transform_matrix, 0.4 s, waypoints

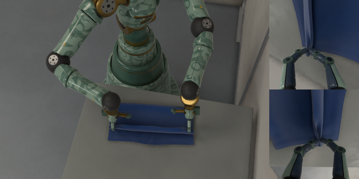R 353 -332 30, 0 0 -100, 76 -64 0, 2, tips 0 4 94, 0 16 95. L 529 -111 36, 37 -19 -91, -68 62 -40, 1, tips 0 -4 94, 0 -16 95. Camera 1001 -619 1479, -43 26 -86, 55 83 -3
right matrix: 0.645 0.764 0.002 0.353 0.764 -0.645 -0.001 -0.332 0.001 0.002 -1.000 0.030; gripper: 0.002; thumb: 0.000 0.004 0.094; index: 0.000 0.016 0.095
left matrix: -0.635 -0.677 0.372 0.529 -0.766 0.615 -0.188 -0.111 -0.101 -0.404 -0.909 0.036; gripper: 0.001; thumb: 0.000 -0.004 0.094; index: 0.000 -0.016 0.095

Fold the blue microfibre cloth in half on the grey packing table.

right matrix: 0.644 0.765 -0.007 0.357 0.765 -0.644 -0.003 -0.335 -0.007 -0.003 -1.000 0.030; gripper: 0.044; thumb: 0.000 -0.028 0.096; index: 0.000 0.026 0.097
left matrix: -0.636 -0.680 0.366 0.533 -0.765 0.617 -0.183 -0.114 -0.101 -0.396 -0.913 0.036; gripper: 0.044; thumb: 0.000 0.029 0.095; index: 0.000 -0.026 0.097
